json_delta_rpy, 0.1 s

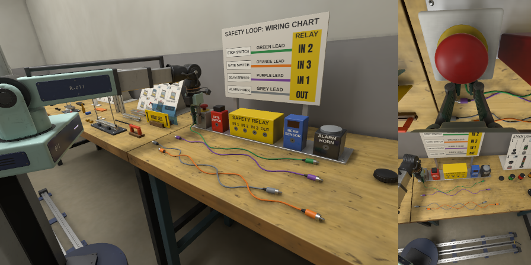R 658 180 53, 1 0 -100, 56 -83 0, 13. Base. Camera 487 -793 381, 17 92 -37, 97 -22 -10

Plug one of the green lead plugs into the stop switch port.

{"arm": {"grip": 0.34}}
